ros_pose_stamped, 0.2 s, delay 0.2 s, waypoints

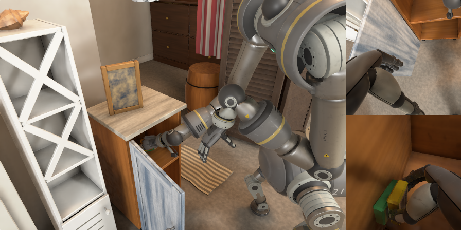R 730 -269 366, 24 -75 -61, 95 31 0, 44, tips 14 12 104, 19 70 105, 6 69 105, -8 36 47, -18 35 43. L 461 70 610, -40 0 -92, -92 0 40, 81, tips 13 10 103, 18 -89 104, 3 -89 105, -11 -90 102, -24 -88 86. Camera 609 661 1115, -1 -85 -53, -100 2 -2
right_pose: {position: {x: 0.7301, y: -0.2694, z: 0.3660}, orientation: {x: 0.528, y: 0.726, z: -0.260, w: 0.356}}
right_gripper: {position: 0.0445}
right_thumb: {thumb_x: 0.0137, thumb_y: 0.0123, thumb_z: 0.1042}
right_index: {index_x: 0.0189, index_y: 0.0698, index_z: 0.1055}
right_middle: {middle_x: 0.0057, middle_y: 0.0689, middle_z: 0.1054}
right_ring: {ring_x: -0.0085, ring_y: 0.0359, ring_z: 0.0471}
right_little: {little_x: -0.0182, little_y: 0.0352, little_z: 0.0430}
left_pose: {position: {x: 0.4611, y: 0.0698, z: 0.6099}, orientation: {x: 0.692, y: -0.692, z: -0.144, w: 0.146}}
left_gripper: {position: 0.0806}
left_thumb: {thumb_x: 0.0126, thumb_y: 0.0103, thumb_z: 0.1033}
left_index: {index_x: 0.0177, index_y: -0.0890, index_z: 0.1043}
left_middle: {middle_x: 0.0034, middle_y: -0.0895, middle_z: 0.1053}
left_ring: {ring_x: -0.0106, ring_y: -0.0901, ring_z: 0.1021}
left_little: {little_x: -0.0237, little_y: -0.0878, little_z: 0.0858}

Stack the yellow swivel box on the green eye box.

right_pose: {position: {x: 0.7286, y: -0.2710, z: 0.3608}, orientation: {x: 0.527, y: 0.726, z: -0.260, w: 0.358}}
right_gripper: {position: 0.0475}
right_thumb: {thumb_x: 0.0143, thumb_y: 0.0106, thumb_z: 0.1041}
right_index: {index_x: 0.0192, index_y: 0.0720, index_z: 0.1053}
right_middle: {middle_x: 0.0056, middle_y: 0.0706, middle_z: 0.1058}
right_ring: {ring_x: -0.0087, ring_y: 0.0353, ring_z: 0.0467}
right_little: {little_x: -0.0176, little_y: 0.0343, little_z: 0.0429}
left_pose: {position: {x: 0.4613, y: 0.0701, z: 0.6106}, orientation: {x: 0.692, y: -0.693, z: -0.144, w: 0.146}}
